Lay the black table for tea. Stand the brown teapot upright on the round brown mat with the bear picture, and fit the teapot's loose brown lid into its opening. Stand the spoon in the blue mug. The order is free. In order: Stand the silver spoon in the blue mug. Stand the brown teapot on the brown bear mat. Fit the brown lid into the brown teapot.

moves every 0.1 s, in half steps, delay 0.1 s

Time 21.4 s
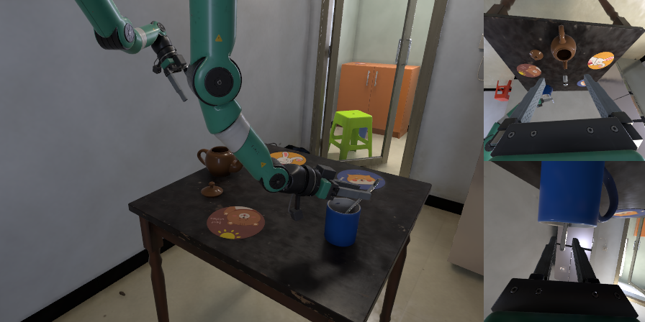C523 R573593422591532528471500596040e487521396 L457558528551582474546500589080e412504487

R497500499
R489494498
R477486496500500500504
R464468490
R459452488500500500504
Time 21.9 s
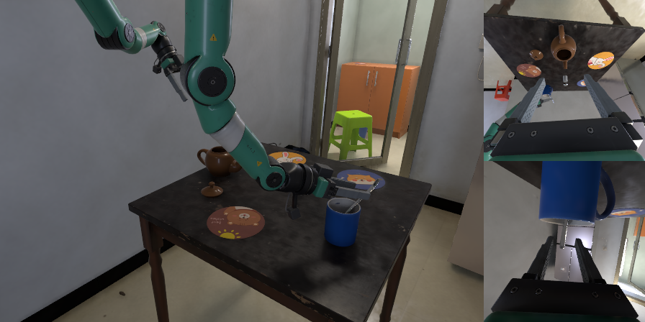C523 R569591422591532528471500596044e481520394 L457558528551582474546500589080e412504487

R484438491501500497500
R517434500503502492504
R546430503503504490500
R552430501503504490504
R551430489503508490500
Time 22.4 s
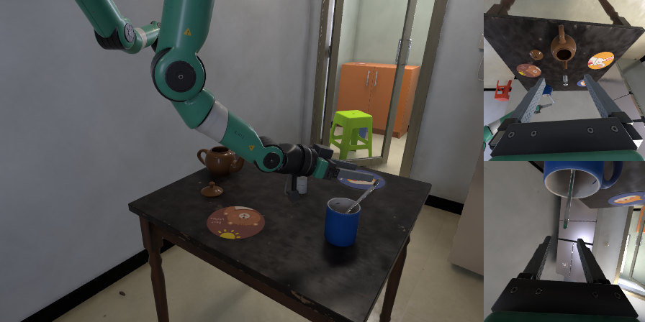C523 R573576421592528527472500596056e472518391 L457558528551582474546500589080e412504487

R550430478503510490504
R548432468502514493500
R545436461502516493504
R541442450500518496500
R537448441501520497504
